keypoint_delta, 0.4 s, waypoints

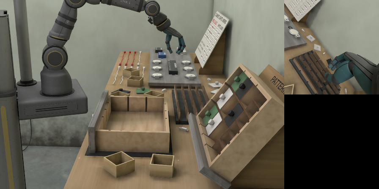R 144 351 1636, -1 100 0, 99 1 14, 17, tips 13 27 103, 18 55 104, 3 58 104. Base. Camera 593, 0 32 95, 100 -1 0

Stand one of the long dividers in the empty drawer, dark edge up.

R574545473497501504507500496t499495501i500502501m500498501
